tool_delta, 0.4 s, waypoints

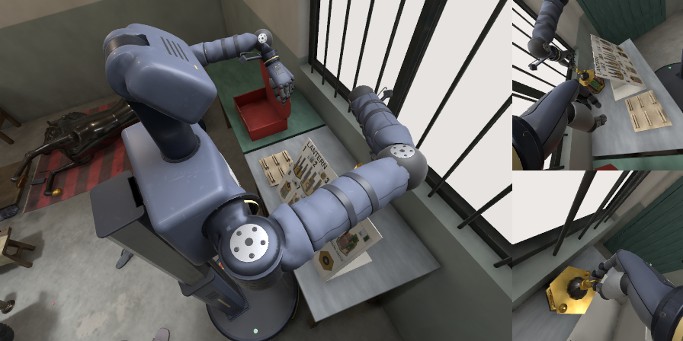R 318 677 520, 1 100 0, 55 0 -83, 1, tips 14 41 123, 24 49 125, 6 66 124, -10 42 56, -22 42 51. L 14 606 790, 4 100 -6, -52 7 85, 7, tips 16 -31 125, 15 -62 126, 6 -44 75, -10 -40 66, -22 -39 60. Base. Camera 1733, -11 79 60, 99 14 0

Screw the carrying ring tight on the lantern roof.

R500502498501499505501t500499500i500501500m500501500r500500500l501499500 L500499499t500501500i500500500m501500499r500500500l501500499 B500500500
